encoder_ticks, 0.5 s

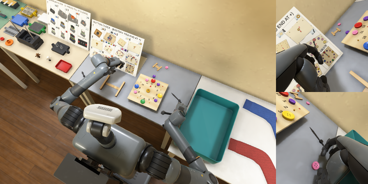R joints 8 59 -44 130 12 -68 65, 474 -190 32, 0 0 -100, 100 1 0, 18, tips 17 22 108, 26 70 109, 6 44 75, -13 41 67. L joints 4 50 -5 123 45 -74 15, 536 303 124, 1 0 -100, -96 28 -1, 18, tips 18 -23 107, 26 -70 109, 6 -44 75, -13 -40 66. Torso joints 608. Base. Camera -41 -221 1283, 38 24 -89, 48 -88 -4
2139,2720,1551,3528,2186,1269,2784,18,17,22,108,26,70,109,6,44,75,-13,41,67,2097,2612,1988,3446,2564,1202,2213,18,18,-23,107,26,-70,109,6,-44,75,-13,-40,66,608,0,0,2048

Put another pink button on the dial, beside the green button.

2136,2708,1545,3520,2168,1263,2799,18,17,22,108,26,70,109,6,44,74,-13,41,66,2055,2620,2021,3429,2582,1231,2172,18,18,-23,107,26,-69,110,6,-43,74,-13,-40,67,608,0,0,2048
